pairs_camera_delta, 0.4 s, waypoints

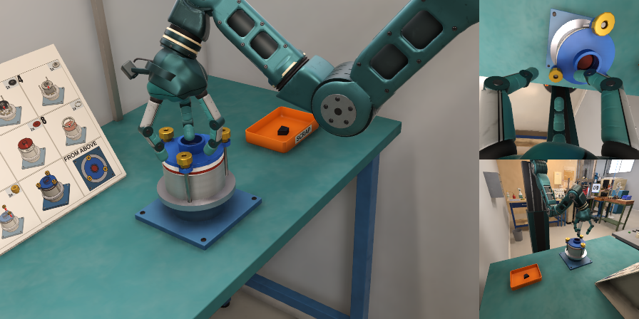R -84 -27 956, 10 86 50, 84 -35 42, 64, tips 0 -47 153, 32 18 153, -33 19 153. Base. Camera 1494, -6 -86 -51

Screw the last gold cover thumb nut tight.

position x=-10 y=+3 z=+2 rotation rx=-0.8 ry=-10.4 rz=-3.4 grip=-25 thumb thumb_x=+0 thumb_y=+15 thumb_z=+0 index index_x=-9 index_y=-5 index_z=+0 middle middle_x=+10 middle_y=-6 middle_z=+0 | base forward=+0 left=+0 turn_left=+0.0
